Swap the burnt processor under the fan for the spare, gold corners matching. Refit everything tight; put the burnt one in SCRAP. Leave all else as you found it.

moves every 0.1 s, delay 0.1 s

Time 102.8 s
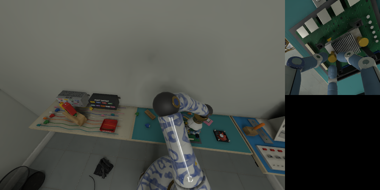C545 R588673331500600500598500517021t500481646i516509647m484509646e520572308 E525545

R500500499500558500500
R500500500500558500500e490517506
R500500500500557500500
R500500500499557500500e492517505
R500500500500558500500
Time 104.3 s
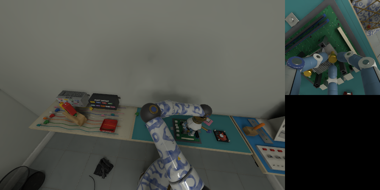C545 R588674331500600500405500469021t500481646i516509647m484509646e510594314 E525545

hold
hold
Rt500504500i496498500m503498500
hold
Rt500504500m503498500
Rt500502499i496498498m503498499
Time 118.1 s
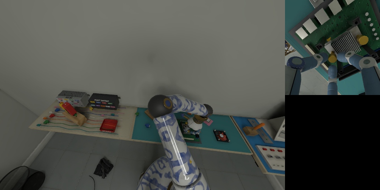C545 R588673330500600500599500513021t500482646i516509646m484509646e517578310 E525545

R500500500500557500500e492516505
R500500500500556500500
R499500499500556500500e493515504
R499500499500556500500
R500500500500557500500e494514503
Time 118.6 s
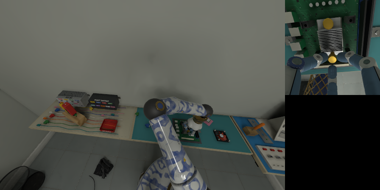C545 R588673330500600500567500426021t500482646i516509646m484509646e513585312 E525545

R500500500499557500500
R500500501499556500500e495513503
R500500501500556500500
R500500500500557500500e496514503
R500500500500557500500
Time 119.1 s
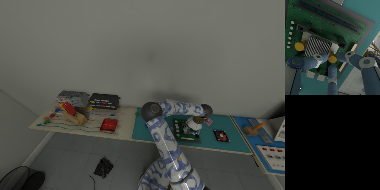C545 R588673331500600500457500410021t500482646i516509646m484509646e510593314 E525545

R500501501500556500500e497512502
R500503500499553500500
R500504500499533500500
R500505500500511500500
hold
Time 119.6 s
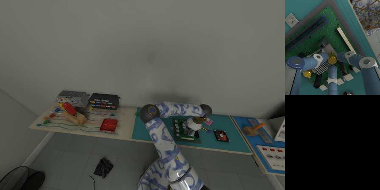C545 R588675331500600500404500471021t500482646i516509646m484509646e509597315 E525545

hold
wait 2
Rt500502500i499499500m502499500
Rt500504500i497498500m504498500
hold
Ri497498500
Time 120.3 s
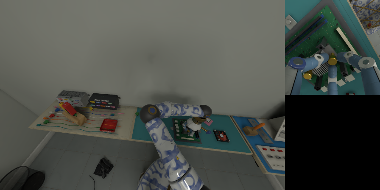C545 R588675331500600500404500470016t500484646i514508646m486508646e510597315 E525545

Ri498499499m503499498
Rt500505497i494496496m507496496
Rt500508496i490494494m511494494
Rt500508496m510494495
R500500500500497500500t500508496i490494495
R500499500500477500500t500507497i492496496m507496496e501498500
R500499499500455500500i493496497e503496500
R500500499501445500500i492495496
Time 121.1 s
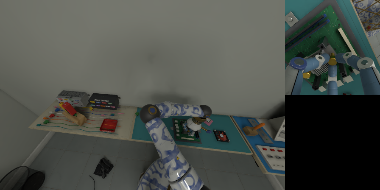C545 R588675331500600500410500457013t500485646i513508645m488507645e510597315 E525545

R500500499501443500500t500508496i491494495m509495495e503489498
R500499499500443500500t500509496i490493494m511494494
R500500499500443500500i490492494m512496494e503490498
R500501499500442500500i490490494m514501495
R501500499500442500500i492490495m512501496e503490498
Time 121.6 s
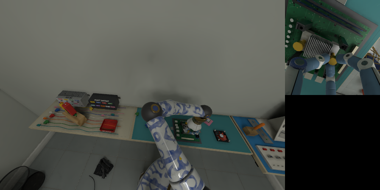C545 R588675330500600500493500400012t500486646i512509645m487503645e511591314 E525545

R501500500501443500500i492488494m513501495
R501501500501443500500t500510495i494486494m514501494e506489498
R501500500501443500500
R501500501500443500500e507487497
R501500501500443500500
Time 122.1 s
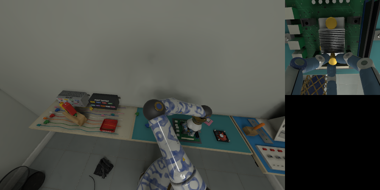C545 R588675330500600500590500456012t500486646i513508646m489505645e515583312 E525545

R501500502500443500500e508487497
R501500502500443500500
R500500502501443500500i489490493m511498495e509486496
R500501501501443500500
R500501501500443500500t500509496m508497496e510486495
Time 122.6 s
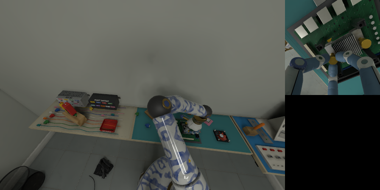C545 R588675330500600500581500558012t500486646i515506646m491506645e519575310 E525545

R500501501500443500500
R499501501500443500500i486491492e512485494
R499501501500443500500
R499501501500443500500e514486494
R499500500500443501500
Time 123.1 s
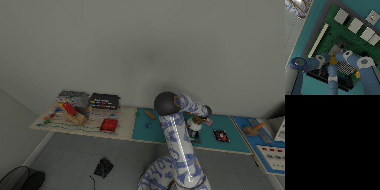C545 R589675331501600500498500600012t500486646i515506646m490507645e525568307 E525545

R499500500500443500500e515486493
R499501500500443500500
R498501499500447500500e515487492
R499498499500467500500
R499495499500488500500
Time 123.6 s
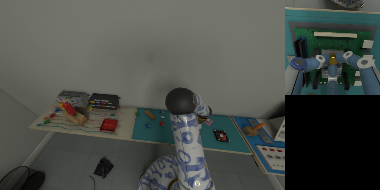C545 R588675331500600500412500547012t500486646i514507646m489507645e533560303 E525545

R500485500
R500474500500502500500e492490487
R496468499500514500500e485490485
R491468499500528500500e479493485
R480477499499538500500e471499487
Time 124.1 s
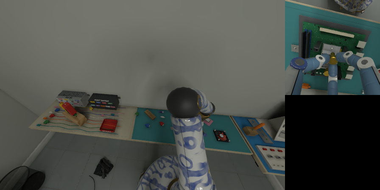C545 R587663331500600501414500550012t500486646i515507646m490507645e528554295 E525545

R468489499499545500500e464506490
R461501500499550500500t501509496i486491492m508497497e459513493
R460510499499552500500e458520496
R461517499500552500500e459524496
R463520499500553501500e462527497
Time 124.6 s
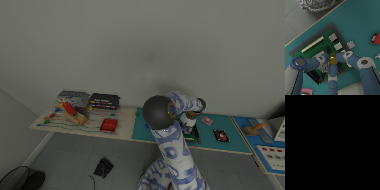C545 R569662330501600500485500599012t500486646i514507646m489507646e506562291 E525545

R466524499500553501500e465529498
R469527499500551500500e470529498
R479528499500540500500e480525501
R490525499500527501500e490519506
R497515500500514501500
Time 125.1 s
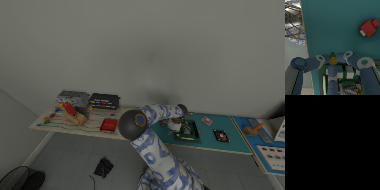C545 R554675330501600500562500579012t500486646i514508646m489507646e493575290 E525545

hold
hold
R500499500
Rt501508496i486491491m507496496
Rt501508496
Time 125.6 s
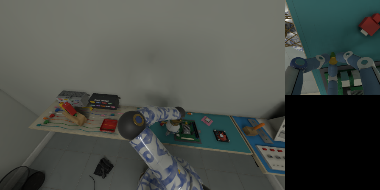C545 R553678330500600500571500570012t500486646i514508646m489507646e492577292 E525545

R500499500t501508496
R500499501t501509495m507497496
Rt501509495
Rt501509496
hold
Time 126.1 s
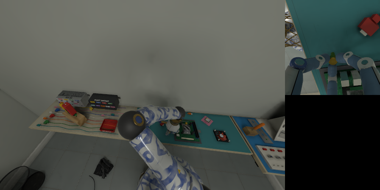C545 R552678330500600500571500570012t500486645i514508646m489506646e492577292 E525545

hold
R500504499
R500509498
R501509499t501509496m507498497
R501506500t501509496
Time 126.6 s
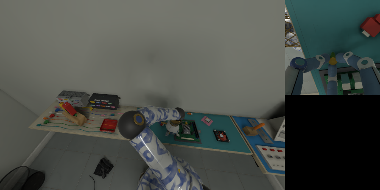C545 R553681330500600500571500571012t500486646i514508646m489506646e492579293 E525545

R500503500t501509496
Rt501509496
Rt501509496
Rt501509496
Rt501507497i490493494m506499498
Rt500502499i496497498m502500499
Rt500499500i501500500m499500500
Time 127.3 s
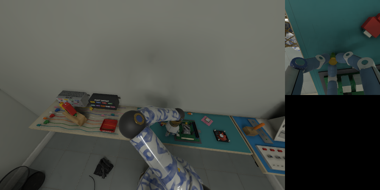C545 R553682330500600500571500571012t500486646i514508645m489506646e492579293 E525545

Rt500498500i501500500m499501500
Rt500498500i501501500m498501500
Rt500498500i502501500m498501500
Rt500497500i503502500m497502500
Rt500497500m496502500
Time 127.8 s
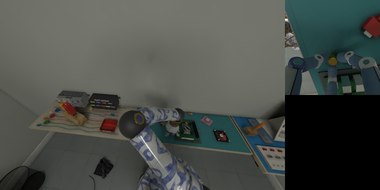C545 R553682330500600500571500570018t500483646i516509646m486508646e492579293 E525545

Rt500497500i501501500
Rm497502501
Ri500500501
hold
Rt500499500
R500499500
R500498500i501500500
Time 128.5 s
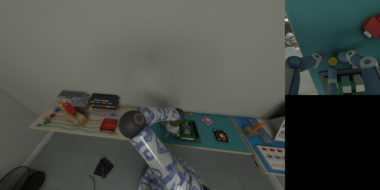C545 R552682330500600500571500571026t500479646i518511647m482510647e492579293 E525545

R500495500
R501491500500502500500
R504483501500514500500e499496495
R507476503500528500500e498498496
R514477507500541500500e502503505
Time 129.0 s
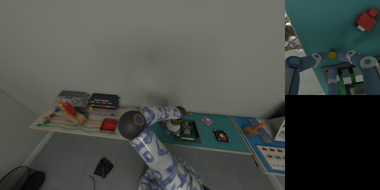C545 R554674330500600500584500554026t500479646i519511647m482510647e492577291 E525545

R522482511500549500500e507509515
R527488513499552500500e511513521
R528491513499552500500e514515523
R529493514500553500500e515516523
R529495514500553499500e517516523
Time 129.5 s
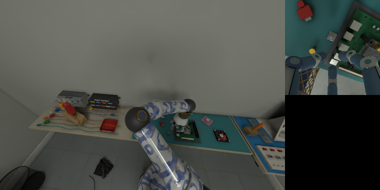C545 R566668336500600500596500471026t500479646i519511647m482510647e496582299 E525545

R529497514500553500500e519516523
R529498514500553500500e521516522
R530499514500552499500e523516521
R529501513500552499500e522516519
R526505512501549500500e521516517
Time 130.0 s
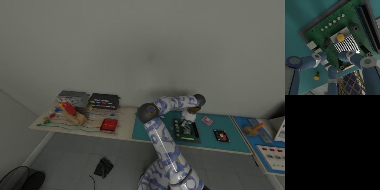C545 R582667344500600499527499404026t500479646i519511647m482510647e507591312 E525545

R521507510501542500500e518514513
R512504506500525499500
R504501502
hold
hold
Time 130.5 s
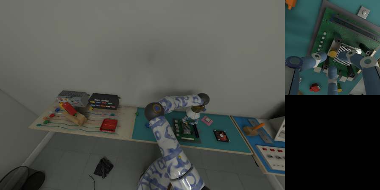C545 R590669348500600500477500403026t500479646i519511647m482510647e515596318 E525545

R500501500500508500500
R500501500500516500500
R500501500500518500500
R500502499500518500500e499505501
R499502499500518500500
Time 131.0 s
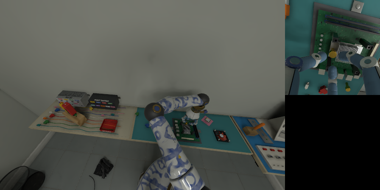C545 R590669348500600500457500410026t500479646i519511647m482510647e515597318 E525545

R499502500500518500500
R500502500500518500500
R501502500500518500500e499506501
R500501500500518500500
R500501500500518500500
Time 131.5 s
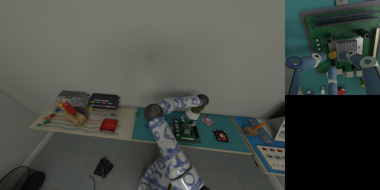C545 R590671347500600500426500433026t500479646i519511647m482510647e514600318 E525545

R500502500500518500500
R500502500500518500500e500505501
R500502500500517500500
R500504499500516500500e499512502
R500508499500510500500e499513502
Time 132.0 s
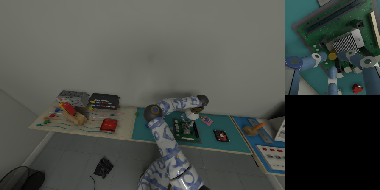C545 R590672347500600500408500460026t500479646i519511647m482510647e514603319 E525545

R500512500e501510502
R500508500
hold
R500500500
hold
Rt500502501i497499500m502499500
Rt500504501i495497500m504498500
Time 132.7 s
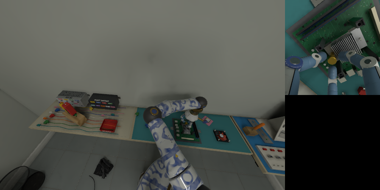C545 R590676347500600500407500463026t500479646i519511647m482510647e514606319 E525545

Rt500504500
Rt500506500i495497500m505497500
Rt500504498i496498498m504498498
Rt500509496i489494494m510494494
Rt500513493i484490489m516491490
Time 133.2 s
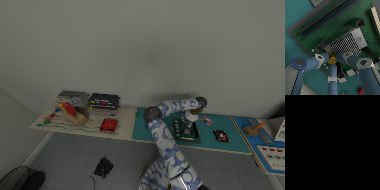C545 R590676347500600500407500463015t500484647i513508647m487508646e514606319 E525545

Rm515491491
R500499500500499500500t500514493i484490490m516491491
R500499500500494500500i483490489m516491490
R500499500500486500500t500515492i483489489
R500499500500476500500m516490490e501498500
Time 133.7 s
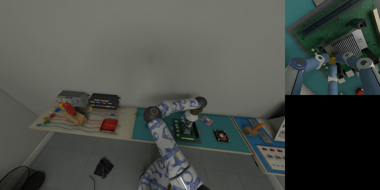C545 R590676347500600500410500457012t500485646i512508645m489507645e514606319 E525545

R500499500501468500500i482488488m517490489
R500499499501456500500t500515492i482487488m519492489e499496499
R500500499500447500500i482485487m520497489
R500500499500443499500i483485487m520498490e500495499
R500500499500442499500i483484487
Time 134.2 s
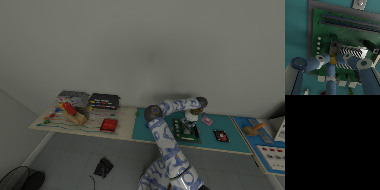C545 R590676347500600500466500406011t500486645i511509646m488503644e514603319 E525545

R500500499500441500500e501493499
R501500500500441500500e502495500
R501500500501442500500
R501500500501442500500m518497490e502492499
R501501500500442500500i484483487m518498491
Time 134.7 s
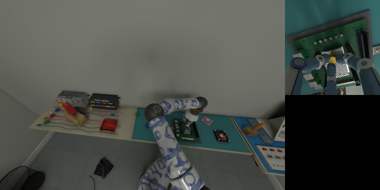C545 R590675347500600501568501427009t500487645i512508646m490504644e515599318 E525545

R501502501500442500500t500509496i487486491m511502496e502493499
R501502501501442500500t500504498i492489494m505505499e502493499
R501502501501442500500t500501500i495492496m501504501
R500502502500442500500e504491499
R500502502500442500500e503493499
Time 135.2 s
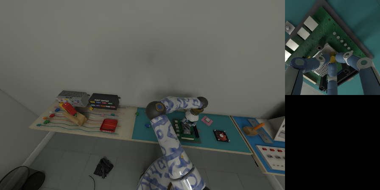C545 R590675347500600500593500538011t500486645i514508646m490505644e517593318 E525545

R499502501500442500500i493492495
R499502501500441500500e504490498
R499502501500442500500
R499502501500442500500e505490498
R498502501500442501500
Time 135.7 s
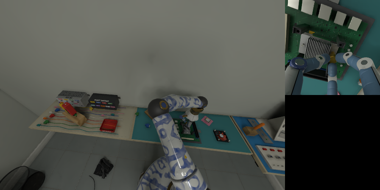C545 R590675347500600500519500598011t500486645i513508646m490506645e519588316 E525545

R498503500500442500500e506488497
R498503500501442500500e505489497
R498502500500442500500
R499503499500442500500e509487496
R499503499500446500500t500504498i495495497m502501499
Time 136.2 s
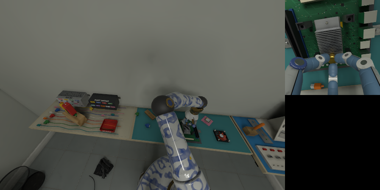C545 R590675348500600500421500562011t500486646i512506645m489508645e522581315 E525545

R499502500500466500500
Re501500501
R500503500500498500500i496496498m502499499
hold
hold
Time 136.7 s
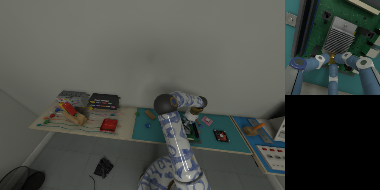C545 R590675348500600500403500524011t500486645i511506644m489508645e525578313 E525545

Rt500503499i497497499
R500502500t500501500i499499500m501500500
R500501500t500499500i501500500m499500500
Rt500498500i501500500m499501500
Ri501500500m499501500
Ri501500500
R500501500500505500500
R500499500500525500500
R500497500500546500500e493511503
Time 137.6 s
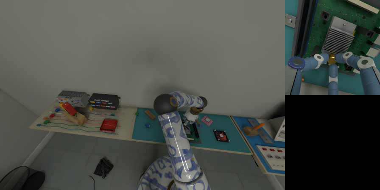C545 R590675348500600500405500532015t500483645i513507645m488509645e524578313 E525545

R500497500500556501500
R501497500499557500500i501501500m498500500e492516505
R501497500499557500500t500499501i502502501m497500501
R500499500500557500500t500498501e493514504
R501500499500558500500i502502502m497501501
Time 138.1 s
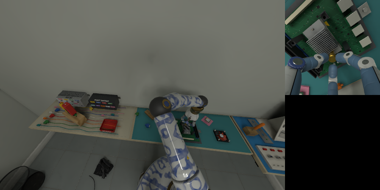C545 R590673348500600500480500598017t500483646i514508645m486509646e520584315 E525545

R501500499500558500500e495515504
R500500500500557500500t500499500
R499500500500557501500m499500500e496512503
R500500499500557501500
R501500500500558500500e496512502
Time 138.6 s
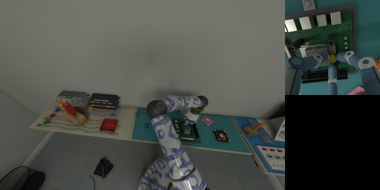C545 R590674347500600500584500555022t500481646i516509647m483510646e517592317 E525545

R500500500500558500500
R499500500500557500500e497511502
R500500499499557500500
R500500500500557500500e498510502
R500500500500558500500
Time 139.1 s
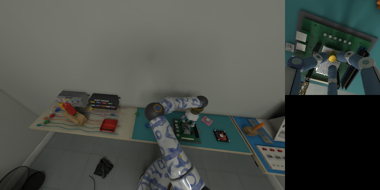C545 R590674347500600500587500451022t500481646i516509647m483510646e515598318 E525545

R500500499500558500500e498509501
R500500500500557500500
R500500500500557500500e498509501
R500500500500557500500
R499500500499557501500e498509501
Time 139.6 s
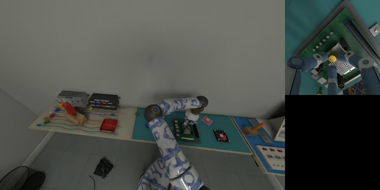C545 R590673347500600500508500400022t500481646i516509647m483510646e514601318 E525545

R499500501499557501500
R500500501500558500500e499508501
R501501500500558500500
R500503500500553500500e500507501
R500504500500533500500
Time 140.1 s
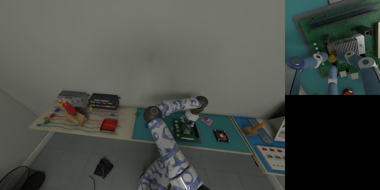C545 R590674348500600501411500454022t500481646i516509647m483510646e514606319 E525545

R500505500499512500500
hold
hold
hold
Rt500504500i496498499m504498500
hold
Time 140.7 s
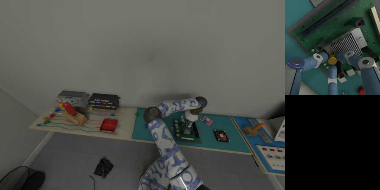C545 R590676348500600500407500463022t500481646i516509647m483510646e514607319 E525545

Rt500504500i496498500m504498500
Rt500501499i497498498m502499498
Rt500504497i493496496m506497496
Rm505497497
R500500500501487500500t500505497i493496496m505497497
R500499500501465500500t500506498i492495496m506496497e501498500
